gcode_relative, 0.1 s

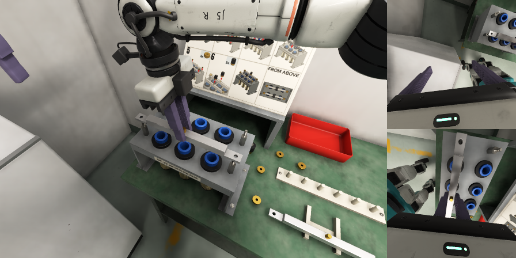R 427 44 257, -8 -18 -98, 91 -42 1, 22. L 399 389 428, 0 0 -100, 0 -100 0, 128. Base. Head 3 49. Camera 148 4 593, 65 4 -76, 5 -100 0

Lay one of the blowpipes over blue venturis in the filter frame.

T1 G91 G1 X0.1 Y-0.3 Z-2.3 A0.0 B0.0 C0.0 S0.0
